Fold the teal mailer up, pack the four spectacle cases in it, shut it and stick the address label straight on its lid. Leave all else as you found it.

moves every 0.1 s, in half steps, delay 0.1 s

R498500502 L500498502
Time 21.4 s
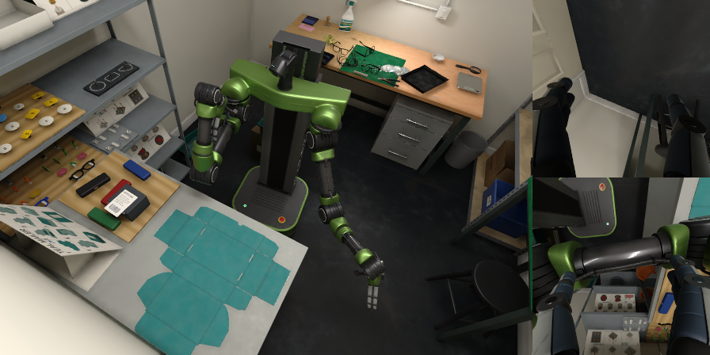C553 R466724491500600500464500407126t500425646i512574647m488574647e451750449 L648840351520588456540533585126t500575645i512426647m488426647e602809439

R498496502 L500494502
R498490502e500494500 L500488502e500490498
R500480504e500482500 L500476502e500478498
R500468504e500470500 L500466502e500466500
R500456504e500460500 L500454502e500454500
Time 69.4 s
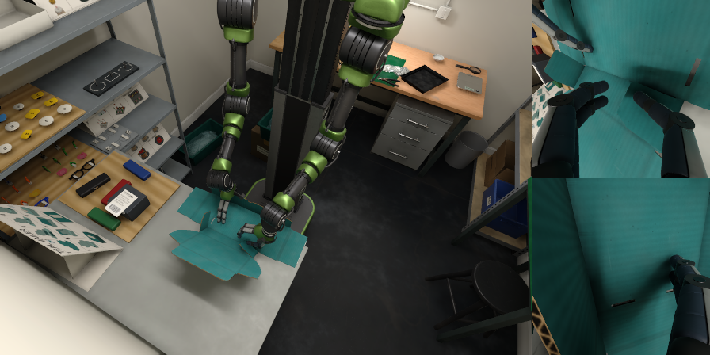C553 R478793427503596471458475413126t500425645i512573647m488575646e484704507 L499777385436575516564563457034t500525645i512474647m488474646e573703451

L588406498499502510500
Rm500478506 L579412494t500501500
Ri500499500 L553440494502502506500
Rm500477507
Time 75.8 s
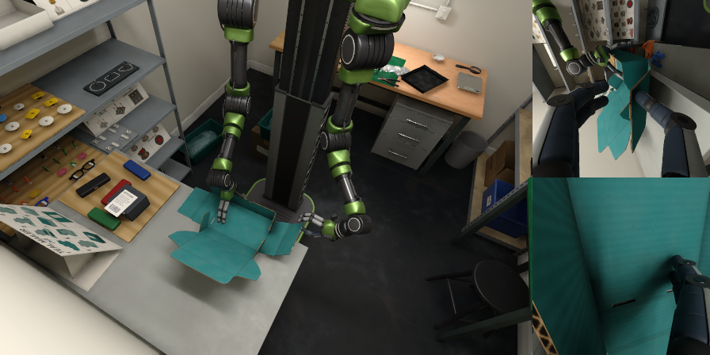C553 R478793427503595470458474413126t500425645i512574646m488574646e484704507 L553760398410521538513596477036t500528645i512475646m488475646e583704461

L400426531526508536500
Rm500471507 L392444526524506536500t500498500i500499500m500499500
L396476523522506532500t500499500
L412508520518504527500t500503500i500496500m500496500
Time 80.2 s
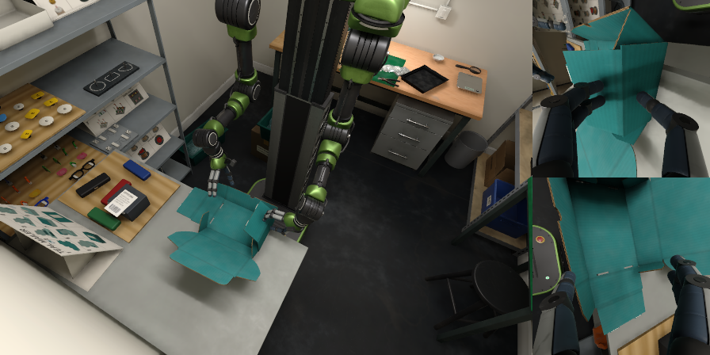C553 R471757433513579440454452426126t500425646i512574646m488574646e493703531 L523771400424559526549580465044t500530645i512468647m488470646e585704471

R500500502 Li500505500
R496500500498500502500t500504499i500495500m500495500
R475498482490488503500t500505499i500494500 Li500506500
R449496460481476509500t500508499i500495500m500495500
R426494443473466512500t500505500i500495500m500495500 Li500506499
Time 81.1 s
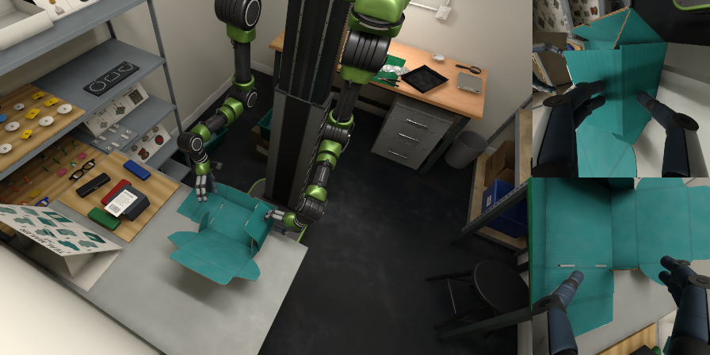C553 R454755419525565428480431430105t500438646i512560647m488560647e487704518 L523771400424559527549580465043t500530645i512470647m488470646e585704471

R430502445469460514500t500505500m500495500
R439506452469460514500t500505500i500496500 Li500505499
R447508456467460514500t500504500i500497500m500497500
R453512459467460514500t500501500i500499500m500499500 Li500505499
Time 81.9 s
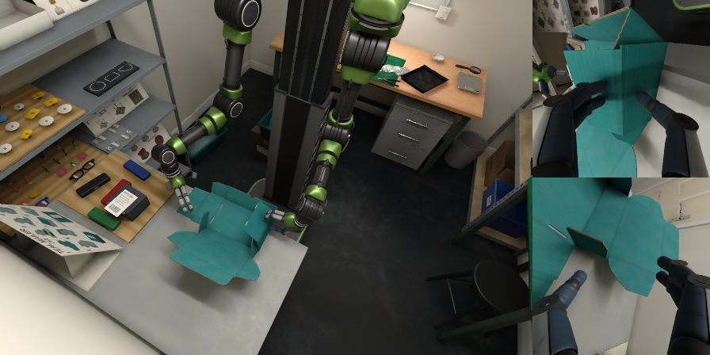C553 R439758406549546426515412455100t500441646i512558647m488558647e472702502 L523771400424559527549580465042t500530645i512471646m488470646e585704471

R466516466469460514500t500497500i500504500m500503500
R464518465469460514500 Li500504500
R464518465467460514500t500496500i500503500m500504500
R464518465467460514500m500503500 Li500503500
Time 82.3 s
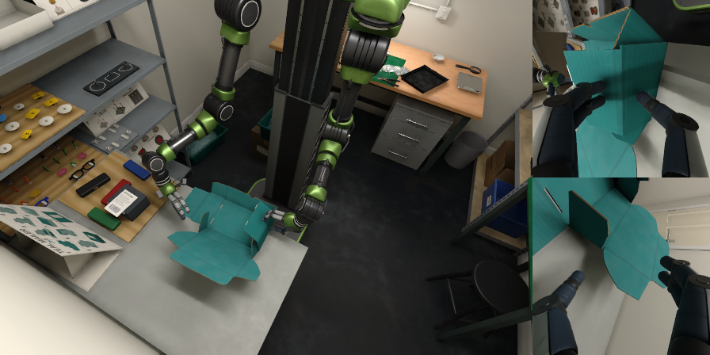C553 R434761400562537431529407476107t500438646i512562647m488561647e463699493 L523771400424559527549580465042t500530645i512471647m488470646e585704471

R466516466469460512500t500497500i500503500m500503500
R474514464471462512500
R491512463473466508500
R531506460482474503500
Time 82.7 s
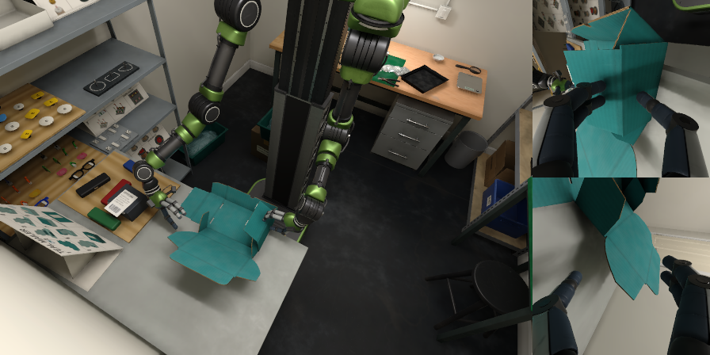C553 R429764394574530440538407499112t500435646i512564647m488564647e450691481 L523771400424559527549580465042t500530645i512471647m488470646e585704471

R569500459488484495500t500499500m500501500
R595494459495490490500
R601484463499492486500t500497500i500503500m500503500 Li500503499
R577468481501490480500m500503500
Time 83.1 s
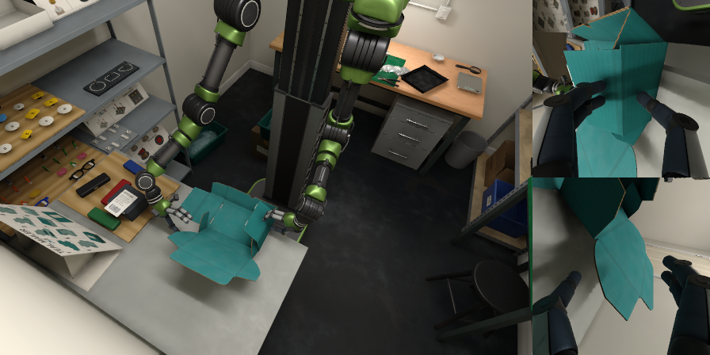C553 R441763388579524444534406507115t500433645i512565647m488565647e451689476 L523771401424559527549580465042t500530645i512471647m488470646e585704471

R550450504502490474500t500496500i500504500m500504500
R524440524504488470500t500497500i500504500m500504500 L496500504496498494500
R510436535504488466500t500496500i500504500m500504500 L494502506495496490500i500501500
R501438544506486466500t500496500i500504500m500504500 L491502507493496485500m500501500
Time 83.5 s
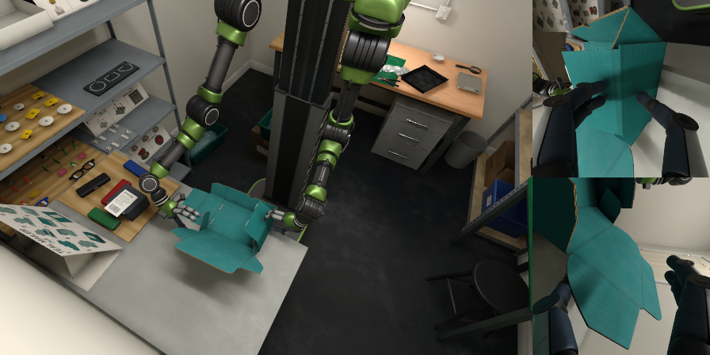C553 R447754390586512450517402506126t500427645i512571647m488572647e453690477 L523771401425562525552578464042t500530645i512471646m488470646e586704472

R496442550506486468500t500496500i500503500m500503500 L491502509491496483500i500500501m500499500
R500452554508486472500 L491502507491496481500t500497500i500503500m500502500
R508462559508488476500 L491502507491494483500t500494499i500506499m500504500
R516472561505488480500 L494502506493496487500t500492498i500508498m500506499
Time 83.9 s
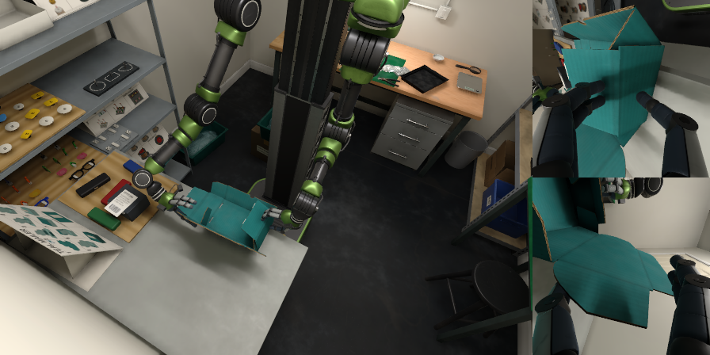C553 R448747398590501456502400503126t500423645i512574646m488574647e451690479 L521771402430569521559571463038t500527645i512470646m488473646e587704473

R520478560505490486500t500501501 Lt500502500i500502500m500500501
R517486545503494490500 L500502502498498496500
R512492527t500502501 Lm500497501
Lt500502501
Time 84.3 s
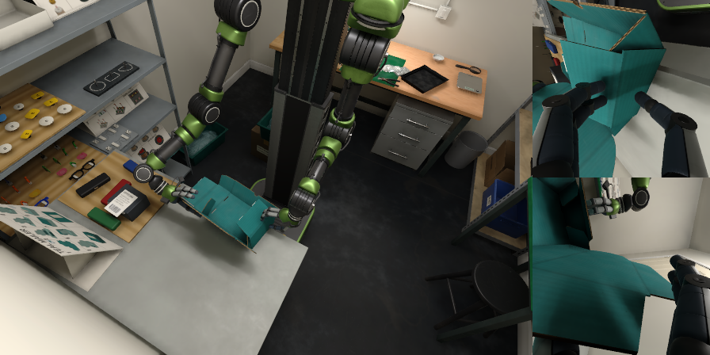C553 R450744405591497459497400501126t500423645i512574647m488574647e454693484 L521771402432570519561570462041t500529645i512470646m488472647e588704473

Rt500502501
Rt500502501 Li500503501
hold
L500502502i500504500
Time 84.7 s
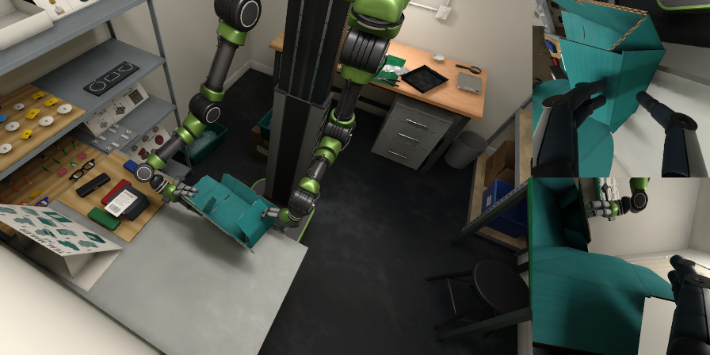C553 R450744405591496459497400501126t500424646i512574647m488574647e454693484 L521772402432571519561570463042t500530646i512469647m488472647e588704473

hold
R504498502t500502500
R504498504 Li500505500
hold
Li500505499
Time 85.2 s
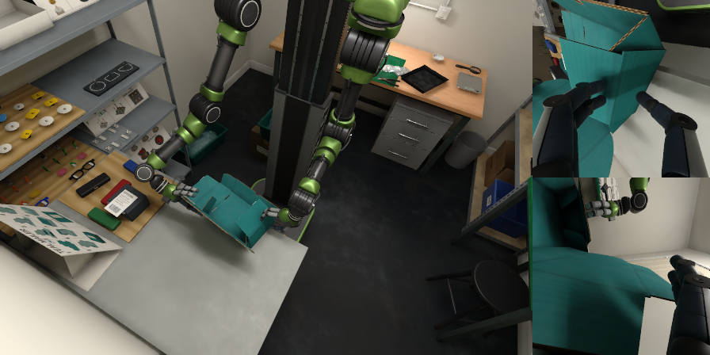C553 R450744405591496459497400502126t500425645i512574647m488574647e454693484 L521772402432570519561570463042t500530646i512470647m488472647e588704473

hold
Li500506499
hold
hold
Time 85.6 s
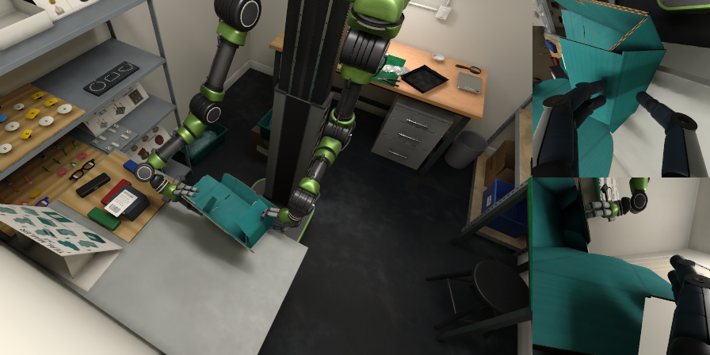C553 R450744405591496459497400502126t500425645i512574647m488574647e454693484 L521772402432570519561570463042t500530646i512470647m488472647e588704473

R483502509497510510500 Li500506499
R465508518494520522500 Li500507499
R444518524492528531500
R430526527491528535500t500502500i500497500m500497500
R421530535493528538500t500504501i500497501m500497501 Li500507499
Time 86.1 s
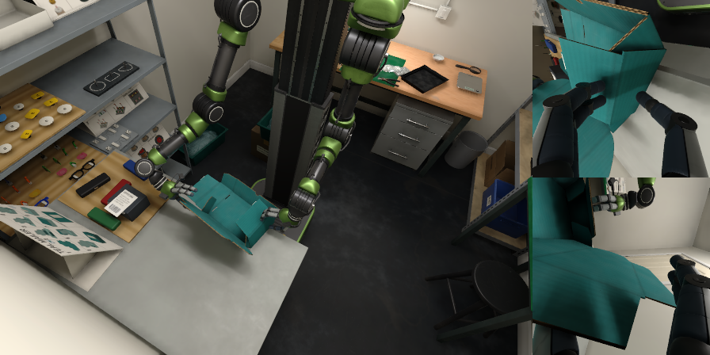C553 R443747408586507449511401504126t500427646i512573647m488573647e458697491 L521771402432570519561570463041t500530646i512470647m488472647e588704473

R417530542495526540500t500503500i500497500m500497500 Li500507499
R424524555501526540500t500504500i500496500m500496500
R438518562505524542500t500507499i500492499m500492499 Li500507499
R468512560511520543500t500511499i500489499m500489499
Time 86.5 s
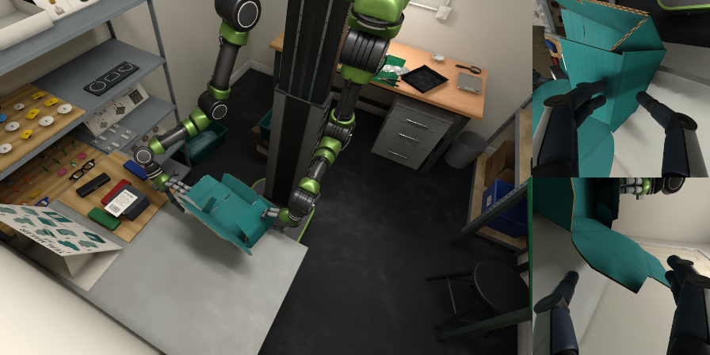C553 R430752415575524438532405502117t500432646i512567647m488567647e463700499 L521771402432570519561570463041t500530646i512471647m488472647e588704473

R498510552517518543500t500511500i500489500m500489500
R523506544521514544500t500512500i500488500m500488500
R535506539523514542500t500505501i500495501m500496501
R542504533525514540500t500514501i500489501m500489501 Li500507499
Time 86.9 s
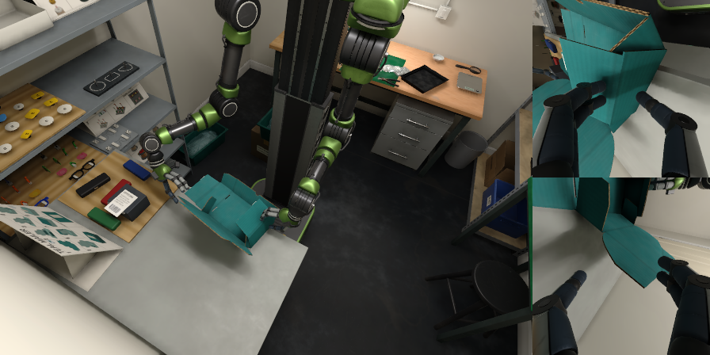C553 R430754422562544435550414490092t500445646i512554647m488554647e475703508 L521771402432570519561570463041t500530646i512471647m488472647e588704473

R546504525527514538500t500505500i500494500m500495500
R551504520529512538500t500509499i500490499m500490499
R553506514532512536500t500509499i500490499m500490499
R553506510534512536500t500511500i500489500m500489500
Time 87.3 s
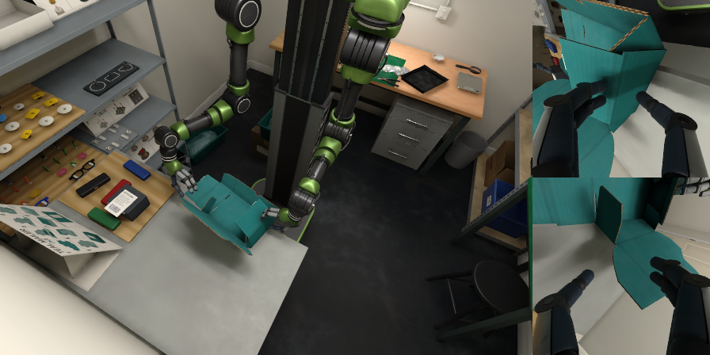C553 R438755426544568441567432472071t500456646i512543646m488544647e486704516 L521771402432570519561570463041t500530646i512471647m488472647e588704473

R552508506534510534500t500505500i500495500m500496500
R548510501536506533500t500514498i500488499m500489499
R542512497538502529500t500505500i500495500m500495500
R539514493540500527500i500495500m500495500
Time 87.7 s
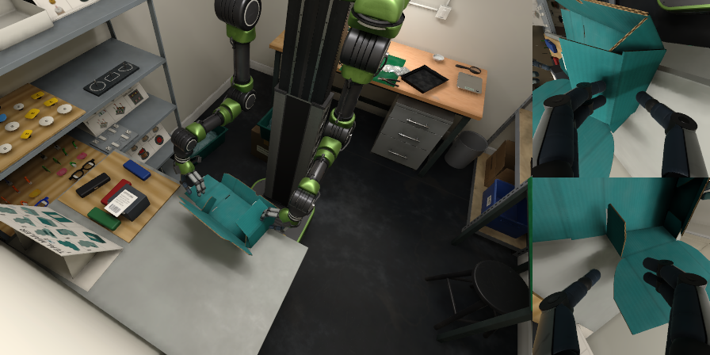C553 R445757427530583453575449459051t500467645i512534646m488535646e487704518 L521771402432570519561570463041t500530646i512471647m488472647e588704473

R535514490542498525500t500504500i500497500m500497500
R535516488544498525500t500509498i500493499m500493499 Li500508499
R535514488544498525500t500501500i500499500m500499500
R537516489544498525500t500503500i500497500m500496500
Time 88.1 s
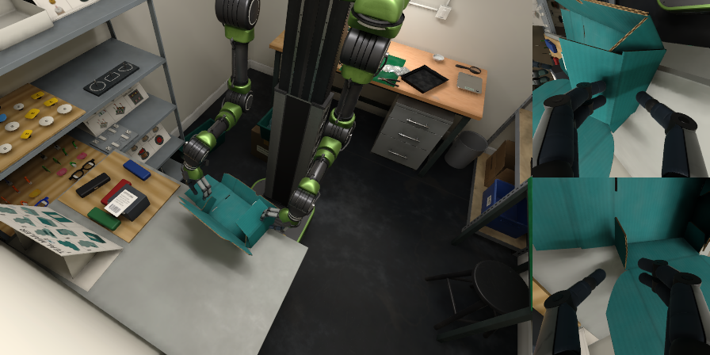C553 R450760426518595474581471450039t500473645i512529646m488530646e484704511 L521771402432570519561570463041t500530646i512471647m488472647e588704473

R535514490542498523500t500497501i500500501m500499501
R527510492531498518500
hold
hold
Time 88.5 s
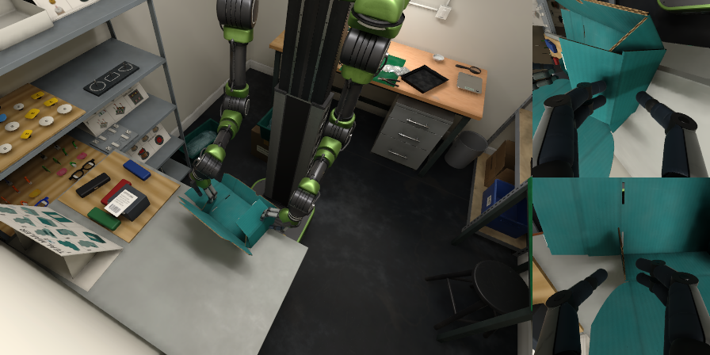C553 R454763424507600494584491446040t500471645i512528647m488529647e483703502 L521772402432570519561570463041t500530646i512471647m488472647e588704473

hold
hold
hold
hold
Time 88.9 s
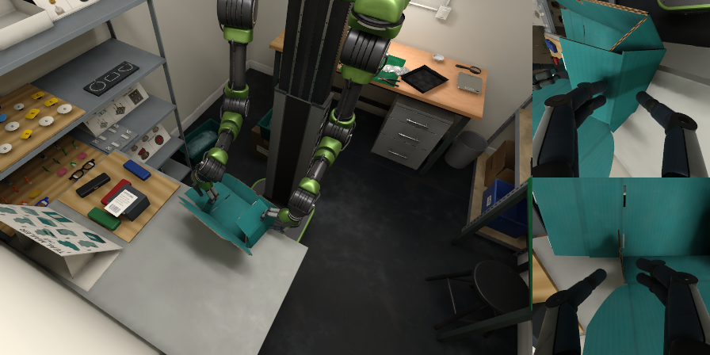C553 R455763424506600496584493447041t500470645i512528647m488529647e483703502 L521771402432570519561570463041t500530646i512472647m488472647e588704473

Li500506499
R500500500
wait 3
R507516511489500507500t500501500i500499500m500499500
R513532517481498513500
R517546521477498516500t500504499i500497499m500496499 Li500505499
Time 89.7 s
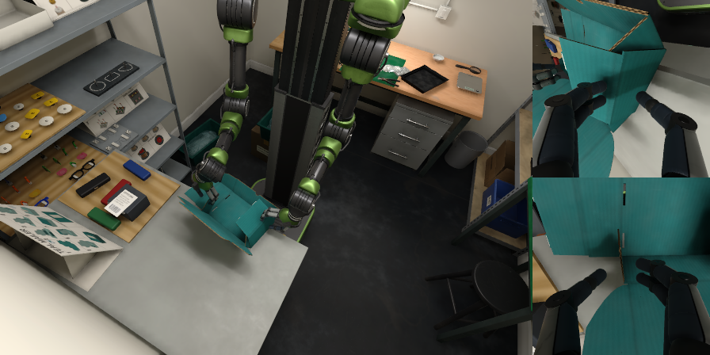C553 R456766425502600491585494447039t500471645i512528647m488528647e483704505 L521772402432570519561570463041t500530646i512472647m488472647e588704473

R515548517479498515500t500502500i500498500m500498500
R509548509485498511500t500503499i500497499m500497499
R506546500t500499500i500501500m500499500
R502534498t500500501i500499500
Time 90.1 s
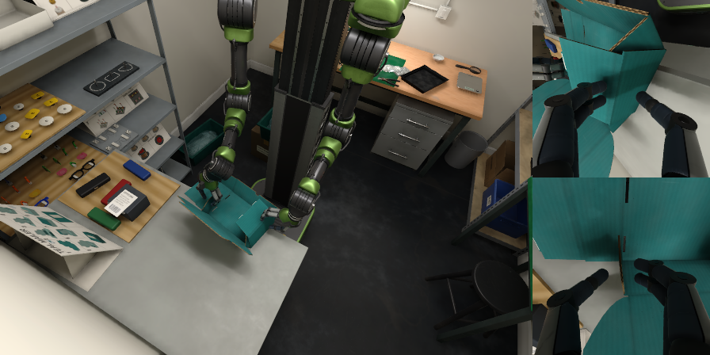C553 R457773426496598483586495448035t500473645i512526646m488525646e485704511 L521771402432570519561570463041t500530646i512472646m488472647e588704473

Ri500500501 Li500505499
hold
Rt500504500i500496500m500496500
Rt500506500i500494500m500495500
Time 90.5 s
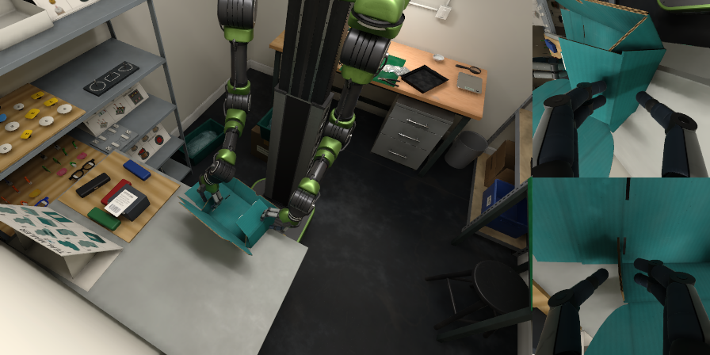C553 R457775426496598483586495449032t500475646i512524647m488523646e485704511 L521772402432570519561570463041t500530646i512472646m488472647e588704473

Rt500506500 Li500505499
Rt500506500i500495500m500495500
Rt500506500i500494500m500495500
Rt500506500i500494500m500495500
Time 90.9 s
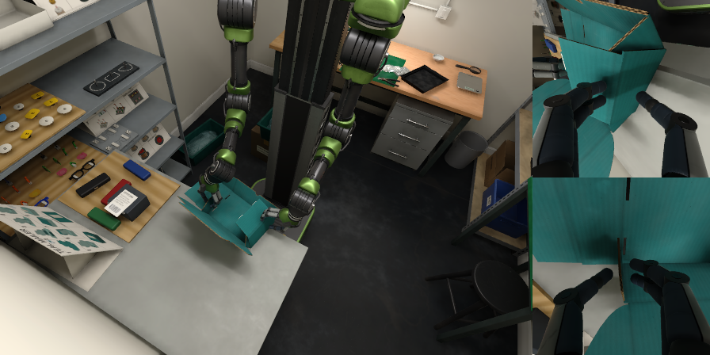C553 R457775426496598483586495449020t500482646i512518647m488518646e485704511 L521772402432570519561570463041t500530646i512472646m488472647e588704473

Rt500506500i500494500m500495500
Rt500506500i500494500m500495500
Rt500506500i500494500m500495500
Rt500506500i500494500m500495500
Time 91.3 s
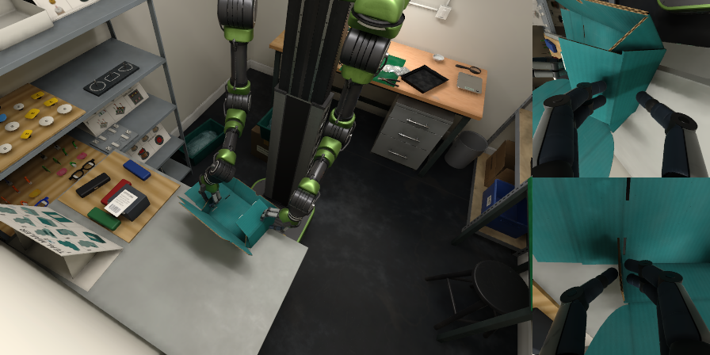C553 R457775426496598483586495449006t500489646i512511647m488513647e485704511 L521772402432570519561570463041t500530646i512472646m488472647e588704473

Rt500506500i500494500m500495500
Ri500494499m500495500 Li500504500
Rt500501499i500499499m500495500
Rt500504499i500497499m500499500
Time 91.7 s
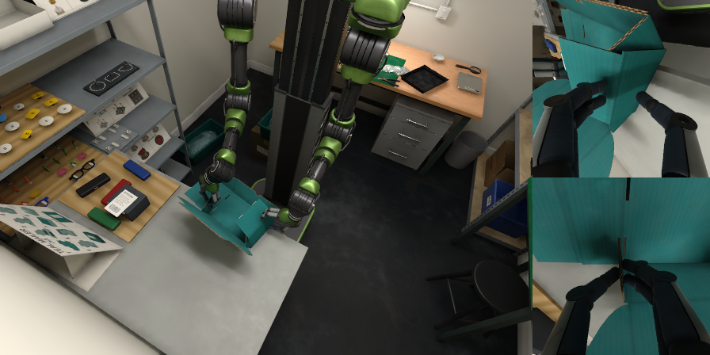C553 R457775426496598483586495449000t500491647i512508648m488509647e485704511 L521772402432570519561570463041t500530646i512471646m488472647e588704473

Rt500513494i500490496m500493497
Rt500523488i500483492m500486493
Rt500527483i500477488m500480489
hold
hold
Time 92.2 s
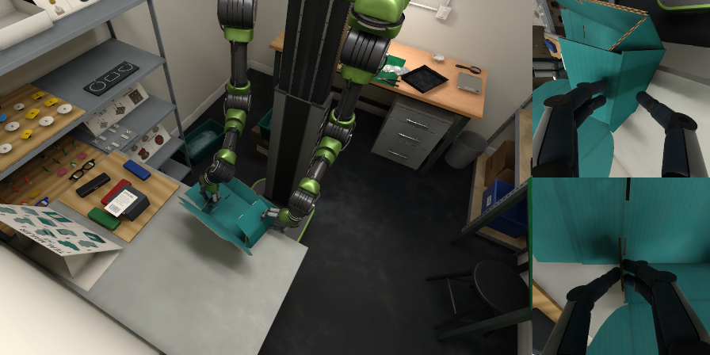C553 R457775426496598483586495449000t500494645i512508647m488508646e485704511 L521772402432570519561570463041t500530646i512471647m488472647e588704473

R498498496498498500500 L500500500505506510500t500501500i500504500m500499500
R499498492498496502500 L500500498512514523500t500502500i500502500m500498500
R497500488498494502500 L502498494518518533500
R497500486496492504500 L503496492519520539500t500502500i500500499m500498500
R499502488494492504500 L503494492519520539500i500499500
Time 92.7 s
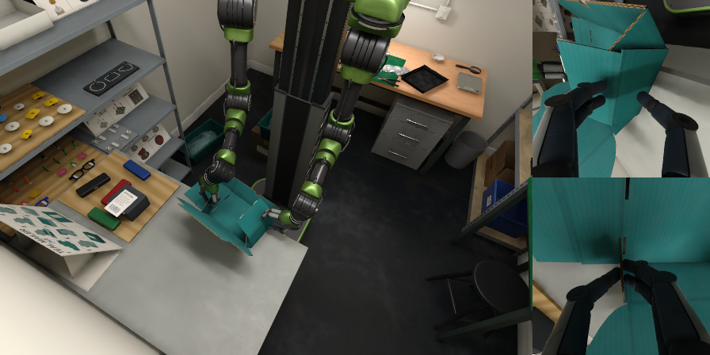C553 R457775425496598482587495450000t500494645i512508647m488508646e485704510 L521771402426561529550579464043t500531646i512472647m488470647e585704469

R501502490489490507500 L502492494517518539500t500502500i500497500m500498500
R502504494485490509500 L502492494516516535500t500501500i500496501
R502504494483490511500 L502494496514512533500i500496500
R504506496479490513500 L502494496512508527500
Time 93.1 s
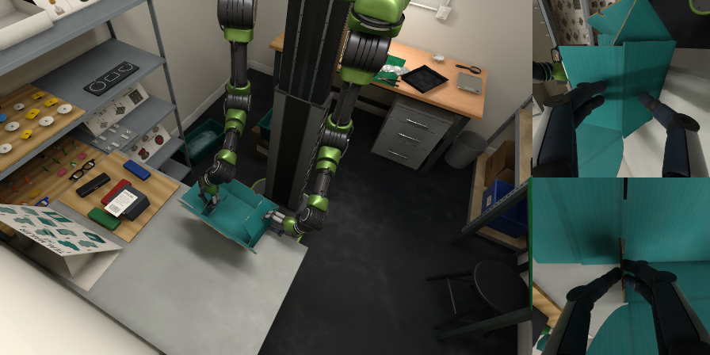C553 R456775422493597476589495455000t500494645i512508647m488508646e485704513 L521770401419541541530590469046t500533646i512470646m488468647e582704461

R504508496477492514500 L502496498511504521500i500497500
R504510496475492514500 L502496500
R506512498475492514500 L502498502504498506500i500498501
R506512502473492514500 L502500502500496502500
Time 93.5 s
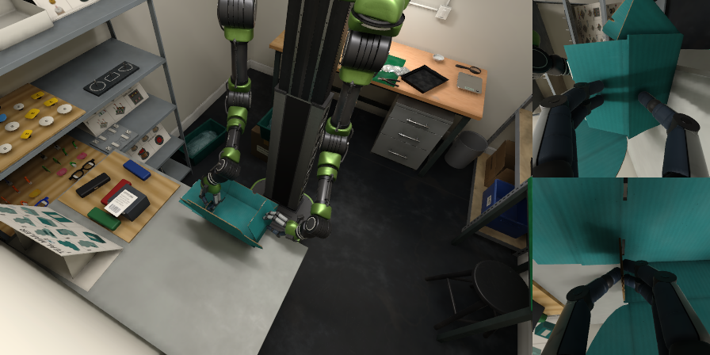C553 R457777421487593465591497459000t500494645i512508647m488508646e485704518 L522769400416529546519595473048t500533646i512467646m488468647e582704458

R508512507473494516500 L502500504500494500500t500501500
R507512509473496514500 Li500501500
R507512511477496512500
R505508508483498509500t500525485i500477488
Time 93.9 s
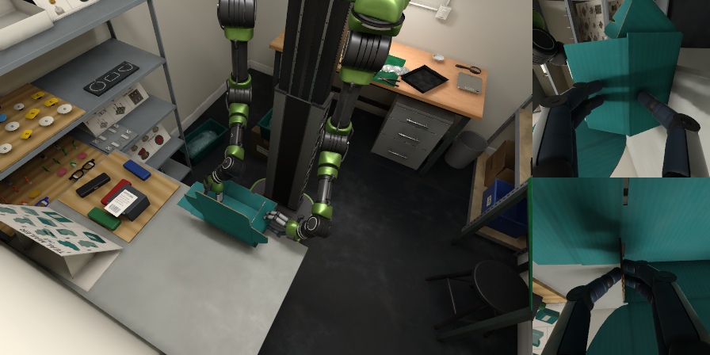C553 R458778422482586452593499462000t500494645i512508647m488507646e485704525 L522769400415529544519595474049t500533645i512466647m488468647e582704459

hold
hold
Li500502499
hold
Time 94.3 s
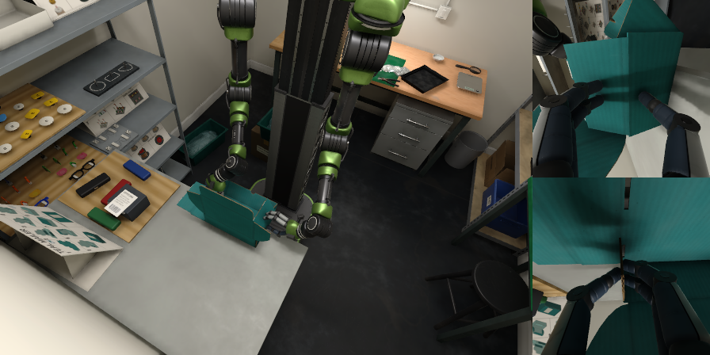C553 R458779422479583448593500463000t500494645i512508647m488507646e485704526 L522769400415529543519595474049t500534645i512466647m488468647e582704459

Li500502499
hold
Li500501500
hold
hold
Li500500501
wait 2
R500500502498500502500 L496498506494496494500t500499500i500501500
R500502502496500504500 L493500508491494485500m500501500
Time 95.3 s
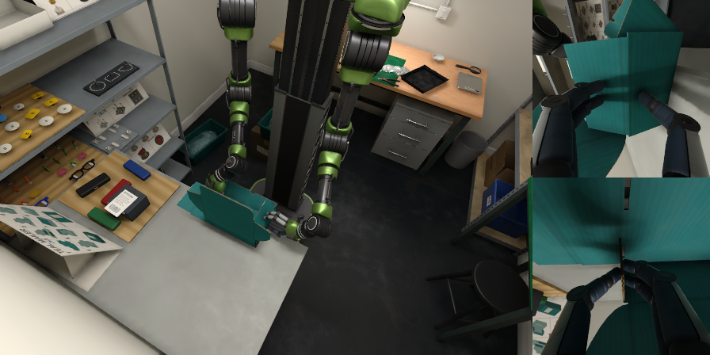C553 R458779422479582447593500463000t500494645i512508647m488508646e485704526 L522769400415530543520595474048t500533645i512468647m488468647e582704460

L489500509488492477500
R500502500494502504500t500524486m500480489 L487502509486492475500
L487502507486492473500t500499500
R498502498 L488502503486494473500m500501500
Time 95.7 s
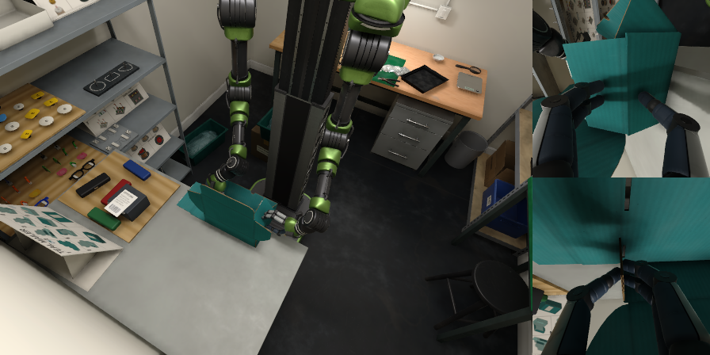C553 R458779422478581446593500462000t500494645i512508647m488508646e485704527 L520770401417541538531590469047t500533646i512468647m488469647e583704465

L488502501484494471500t500496499i500503499m500504499
R498502498500502500500 L488502499484496471500t500493499i500506499m500506499
R498500498 L488504499484496473500t500490498i500509499m500508499
R498500496 L490504499486498473500t500495499i500507499m500504499
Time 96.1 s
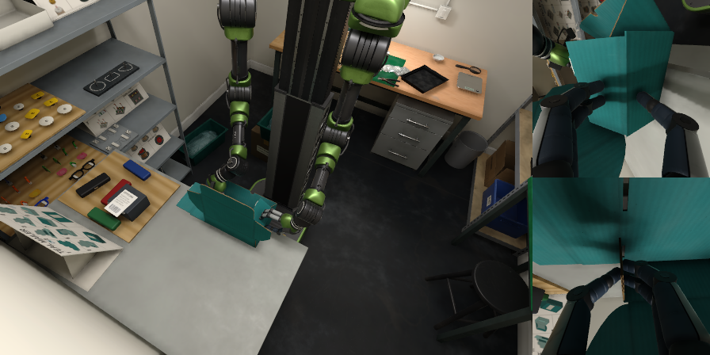C553 R458779422477580445592500462000t500494645i512508647m488507646e485704526 L519770401424556532545582463039t500528645i512469646m488473646e585704468

R498500496500502500500 L490504499486498473500t500504501i500502501m500497501
R498500496 L490504499488498475500t500507502
L492504499489498481500i500502501m500496501
Lt500502500
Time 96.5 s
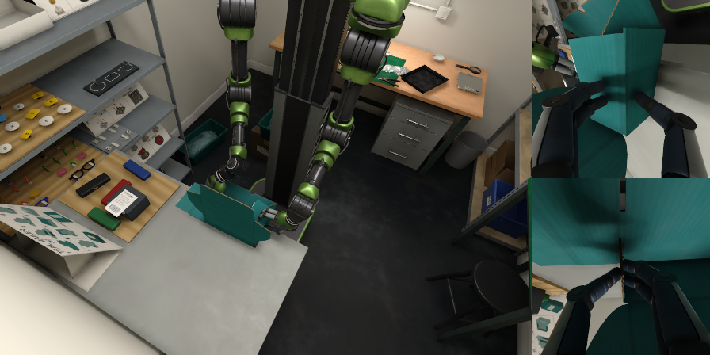C553 R457779421477581446592500461000t500494645i512508647m488507646e485704525 L518771401432568527556572458041t500530646i512469647m488472647e585704468

hold
Lt500499500i500504500
hold
Li500505500
Li500502500m500501500
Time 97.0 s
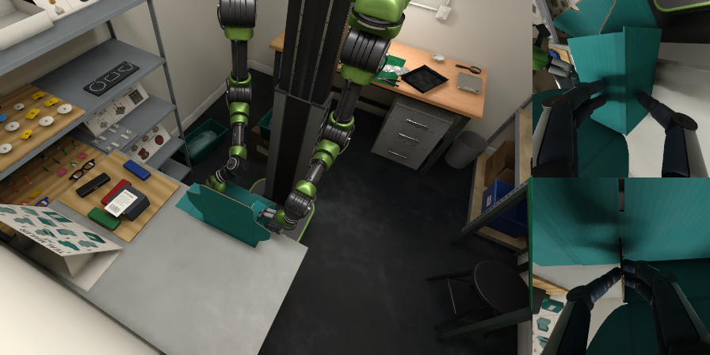C553 R457779421477581446592500460000t500494645i512508647m488507646e485704525 L518771401434571525558569457042t500530646i512469647m488471647e585704468

L497506508498496496500i500504500
L495506512495492490500t500499500i500502500
L495508518493490487500i500505500
L494510522493492485500
L497508520495494488500
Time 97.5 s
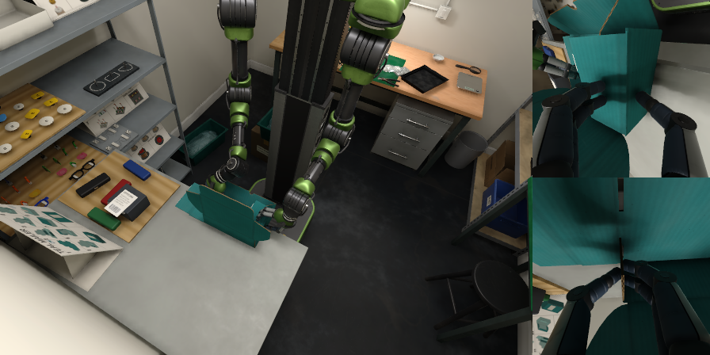C553 R457779421477581446592500460000t500494645i512508647m488507646e485704525 L517771402436574521562565457040t500529646i512471646m488472647e587704470

Li500504501
L499506510498498496500i500504501
Li500504501
hold
hold
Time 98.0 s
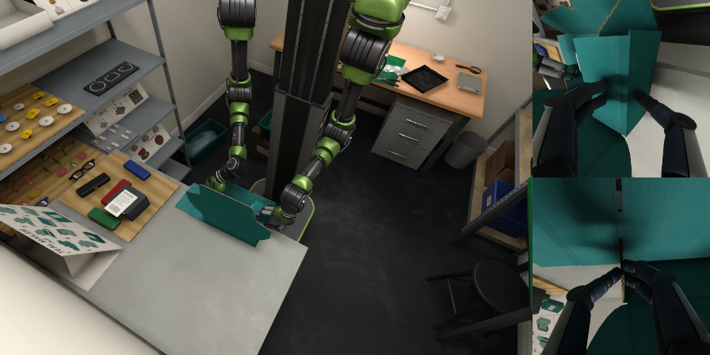C553 R457779421477581446592500460000t500493646i512508647m488508646e485704525 L517771403438576518565563458040t500529646i512472647m488472647e588704471

Rt500513494i500488495m500489495
Rt500499500i500499500m500499500 Li500504500
Rt500499500i500501500m500502500
Rt500498500i500503500m500503500
Rt500497499i500504499m500504499
Rt500492499i500508499m500508500
Rt500484499i500513499m500514500
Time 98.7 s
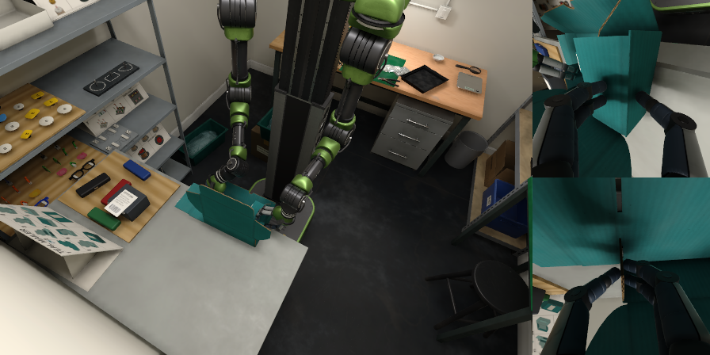C553 R457780421477581446592500461007t500488645i512513647m488512646e485704525 L517771403438576518565563458040t500529646i512472646m488472647e588704471

Rt500487500i500511500m500511500
Rm500507500
Ri500502500
R503482510
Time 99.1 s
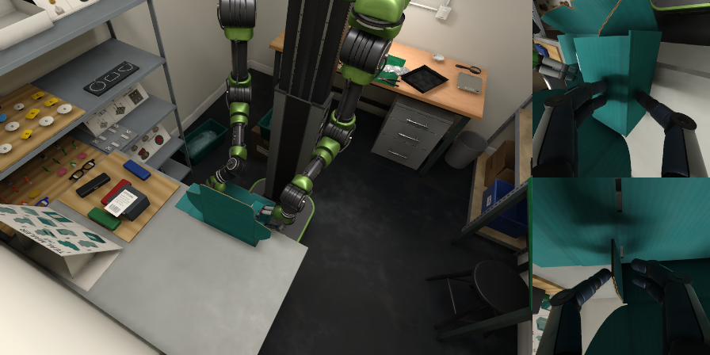C553 R457779421477581446592500461030t500476645i512523646m488523646e485704525 L517771403438576519565563458040t500529646i512472646m488472647e588704471

R510448525
R520422533498504498500t500499500i500502500m500502500
R528412530497508492500
R539418511495516484500t500494500i500507500m500507500 Li500505501
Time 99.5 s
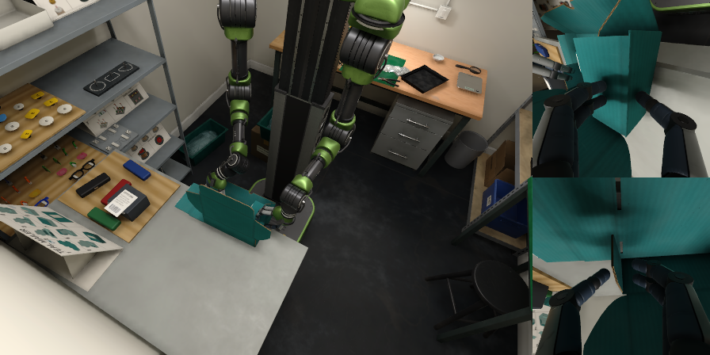C553 R460770425477580445591499459032t500475645i512524646m488524646e484703531 L517771403438576519565563458040t500529646i512472646m488472647e588704471

R547432489494524474500t500494500
R554444474494530468500t500492500i500508500m500508500
R559452464493534463500t500491500i500509500m500509500
R561456462493536461500
